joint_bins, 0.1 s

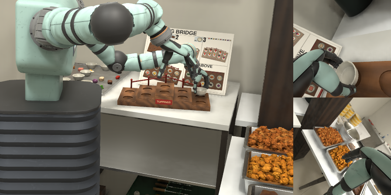R joints 82 84 -67 141 -143 92 -126, 390 -210 284, 0 0 -100, 100 0 0, 81, tips 13 -10 103, 18 89 104, 3 89 105. L joints 35 20 0 73 23 -90 67, 596 355 52, 0 0 -100, -81 -59 0, 46, tips 13 -9 104, 18 -68 105, 3 -68 105. Torso joints 325. Base. Camera 188 -1416 641, 9 94 -33, 100 -8 4

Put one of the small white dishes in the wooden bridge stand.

128 128 128 128 128 128 128 255 128 128 128 128 128 128 128 128 128 128 128 128 128 128 128 128 100 128 128 128 128 128 128 128 128 128 128 128 128 128
